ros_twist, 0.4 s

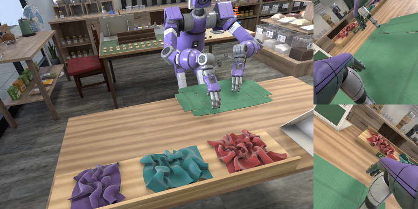R 697 -114 63, -3 0 -100, 100 3 -3, 96, tips 15 -12 123, 21 106 124, 4 107 125, -12 106 122. L 533 94 35, 1 0 -100, -90 43 -1, 96, tips 15 12 123, 21 -104 125, 4 -107 125, -13 -107 122. Base. Camera 1518 -514 658, -82 9 -57, 16 98 -7

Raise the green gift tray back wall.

right_twist: {linear: {x: 0.051, y: 0.122, z: 0.014}, angular: {x: 0.02, y: -0.05, z: 0.03}}
right_gripper: {position: 0.096}
right_thumb: {thumb_x: 0.000, thumb_y: 0.000, thumb_z: 0.000}
right_index: {index_x: 0.000, index_y: 0.000, index_z: 0.000}
right_middle: {middle_x: 0.000, middle_y: 0.000, middle_z: 0.000}
right_ring: {ring_x: 0.000, ring_y: 0.000, ring_z: 0.000}
left_twist: {linear: {x: -0.010, y: -0.020, z: -0.040}, angular: {x: 0.00, y: 0.00, z: -0.04}}
left_gripper: {position: 0.096}
left_thumb: {thumb_x: 0.000, thumb_y: 0.000, thumb_z: 0.000}
left_index: {index_x: 0.000, index_y: 0.000, index_z: 0.000}
left_middle: {middle_x: 0.000, middle_y: 0.000, middle_z: 0.000}
left_ring: {ring_x: 0.000, ring_y: 0.000, ring_z: 0.000}
cmd_vel: {linear: {x: 0.000, y: 0.000}, angular: {z: 0.000}}
